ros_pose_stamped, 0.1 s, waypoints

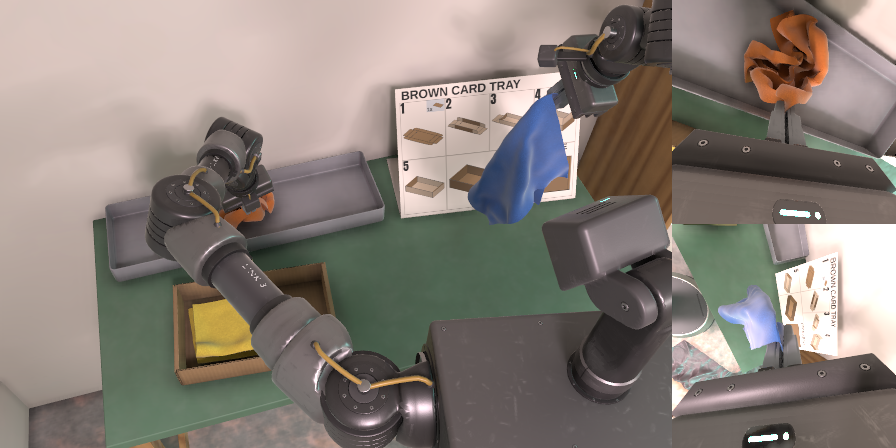R 520 -71 493, 39 25 -89, 89 14 43, 2. L 659 456 111, 27 2 -96, 40 -91 10, 2. Base. Camera -242 295 1203, 61 -2 -79, -6 -100 -2
right_pose: {position: {x: 0.5201, y: -0.0711, z: 0.4934}, orientation: {x: 0.614, y: 0.753, z: 0.225, w: 0.073}}
right_gripper: {position: 0.0021}
left_pose: {position: {x: 0.6588, y: 0.4562, z: 0.1105}, orientation: {x: 0.968, y: 0.211, z: 0.137, w: 0.021}}
left_gripper: {position: 0.0019}
base: {forward: 0.0000, left: 0.0000, turn_left: 0.000}

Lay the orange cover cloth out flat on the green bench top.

right_pose: {position: {x: 0.5245, y: -0.0814, z: 0.4934}, orientation: {x: 0.612, y: 0.754, z: 0.230, w: 0.067}}
right_gripper: {position: 0.0045}
left_pose: {position: {x: 0.6588, y: 0.4562, z: 0.1405}, orientation: {x: 0.970, y: 0.189, z: 0.153, w: 0.021}}
left_gripper: {position: 0.0063}
